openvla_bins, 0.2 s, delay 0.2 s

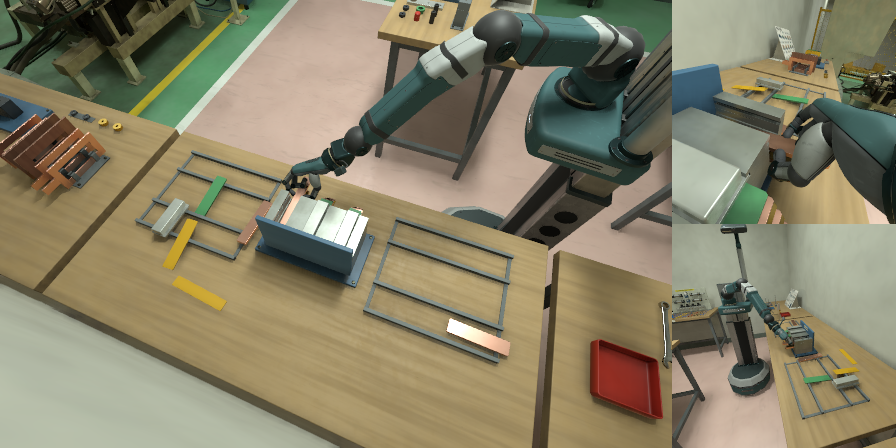R -108 -74 928, -27 84 47, -93 -36 11, 11, tips 17 29 107, 18 64 109, 6 45 63. Base. Camera 842, -1 -50 -87

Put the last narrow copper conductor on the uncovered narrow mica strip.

128 128 130 132 128 125 0 128 128 128 128 128 128 128 128 128 128 128 128
